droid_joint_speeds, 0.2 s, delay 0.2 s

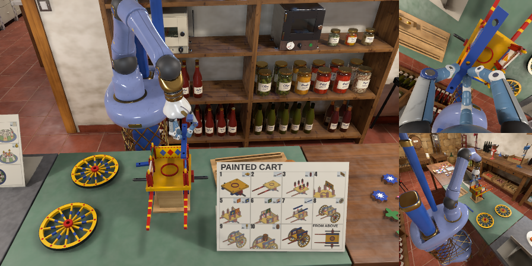R joints -22 29 8 86 2 61 119, 506 263 294, 0 11 -99, -1 -99 -11, 14, tips 0 -21 147, 8 8 144, -8 8 143. Torso joints 595. Base. Camera 1360 317 937, -80 1 -60, 2 100 -2

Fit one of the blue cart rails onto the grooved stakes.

[-0.02, 0.12, -0.02, 0.11, 0.00, -0.23, 0.00, 1.00, 0.000, 0.000, 0.000, 0.000, 0.000, 0.000, 0.000, 0.000, 0.000, 0.000, 0.000, 0.000, 0.00]
